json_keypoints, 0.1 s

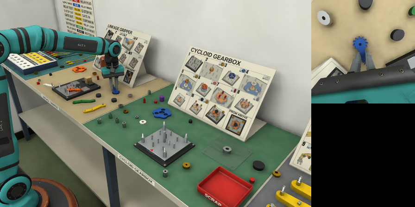R 658 -159 867, -1 0 -100, -75 66 0, 15. Base. Camera -370 -927 1498, 77 39 -50, 45 -89 0
{"arm": {"points": [658.3, -158.9, 987.1, 670.7, -170.3, 867.0, 644.6, -147.4, 867.2]}, "base": [0.0, 0.0, 0.000]}

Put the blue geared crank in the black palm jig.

{"arm": {"points": [657.8, -159.0, 1005.8, 664.9, -165.7, 885.8, 649.5, -152.2, 885.8]}}
